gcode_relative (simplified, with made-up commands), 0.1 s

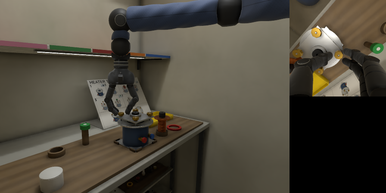R 920 -156 161, 1 0 -100, 72 70 0, 27, tips 0 -26 176, 15 24 178, -15 24 178. Base. Camera 369 310 344, 66 -73 -17, -74 -67 1

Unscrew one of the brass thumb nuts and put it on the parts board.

G91 G1 X0.0 Y0.0 Z0.0 A0.0 B0.0 C-10.6 S27.6
